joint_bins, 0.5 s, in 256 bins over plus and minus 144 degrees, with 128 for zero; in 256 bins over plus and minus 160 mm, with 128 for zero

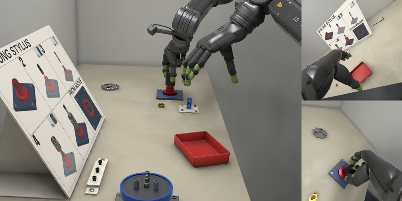R joints 83 24 -102 82 64 -104 145, 507 -202 71, 1 1 -100, 8 -100 -1, 48, tips 15 15 124, 24 78 125, 6 78 125, -10 40 66, -21 39 59. L joints 46 39 -39 117 36 -97 46, 480 194 174, 0 0 -100, -100 0 0, 96, tips 15 12 123, 21 -106 124, 4 -106 125, -13 -107 122, -28 -104 102. Torso joints 366. Base. Camera 729 1066 427, -12 -94 -33, -99 11 3

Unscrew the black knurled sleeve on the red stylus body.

127 126 130 123 131 125 133 129 128 128 128 128 128 128 128 128 128 128 128 128 128 128 128 128 128 128 128 128 128 128 255 128 128 128 128 128 128 128 128 128 128 128 128 128 128 128 128 128 128 128
